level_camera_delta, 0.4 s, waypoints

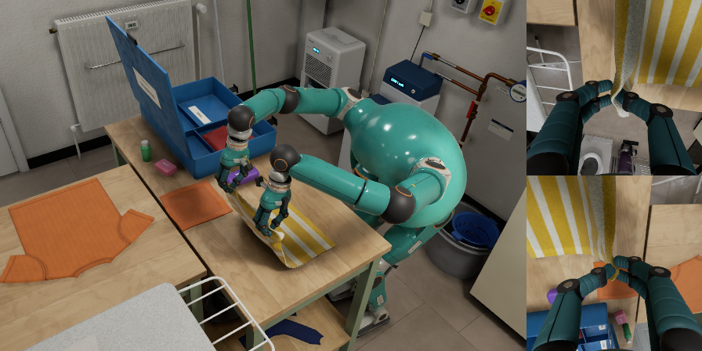R -59 936 1058, -12 99 -8, -80 -14 -58, 0, tips 0 -6 142, 12 7 144, -12 8 145. L 56 941 894, -11 99 -8, 80 13 58, 0, tips 0 8 142, 12 -10 146, -12 -8 144. Base. Camera 1925, 3 64 77, 100 -4 0

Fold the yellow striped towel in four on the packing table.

R527511525502500498500t500523486i500481490m500480489 L534511529501501498500t500477485i500522489m500519491 B500500500
